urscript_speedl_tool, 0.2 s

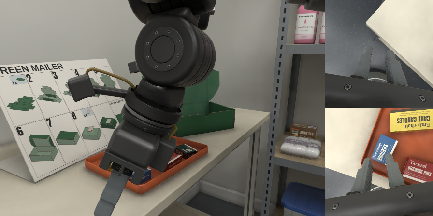R -43 197 540, -42 90 4, 11 0 99, 24. L -71 197 299, -42 91 5, 11 0 99, 24. Base. Camera 308, 0 23 97, 100 1 0

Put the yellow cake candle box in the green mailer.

speedl(in_tool([0.020, 0.027, 0.025, 0.11, -0.12, -0.48]), a=5) # right
rq_move(106) # right
speedl(in_tool([0.000, 0.000, 0.000, 0.00, 0.00, 0.00]), a=5) # left
rq_move(199) # left
set_base([0.001, 0.000, 0.00])
